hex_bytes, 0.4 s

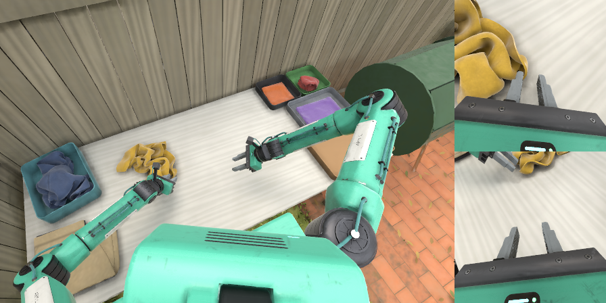R 55 928 519, -74 67 2, 3 0 100, 41. L -236 1012 489, 28 72 64, 91 0 -41, 25. Base. Camera 1067, 2 85 53, 100 -2 0

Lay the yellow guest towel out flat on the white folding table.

7FC805800800800800A168197CF9B6800800800DEF800800800
